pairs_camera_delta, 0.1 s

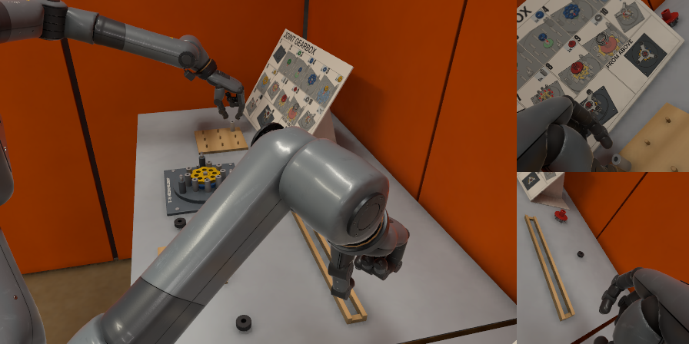R 127 138 537, 0 86 52, 68 -38 63, 15, tips 17 24 108, 26 68 109, 6 44 75, -13 40 67. L -80 -174 1245, 4 84 54, -100 7 -2, 9, tips 16 -29 123, 25 -64 125, 6 -44 75, -13 -40 67. Base. Camera 559, 0 -85 -52

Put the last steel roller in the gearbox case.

R: position x=+0 y=+0 z=+0 grip=+1 index index_x=+0 index_y=-1 index_z=+0 middle middle_x=+0 middle_y=+0 middle_z=-1 ring ring_x=+0 ring_y=+0 ring_z=+0 | L: position x=+0 y=+4 z=+2 rotation rx=-0.8 ry=+0.3 rz=-0.4 grip=+4 thumb thumb_x=+0 thumb_y=+3 thumb_z=+0 index index_x=+0 index_y=-3 index_z=+0 middle middle_x=+0 middle_y=+0 middle_z=+0 ring ring_x=+0 ring_y=+0 ring_z=+0 | base forward=+0 left=+0 turn_left=+0.0
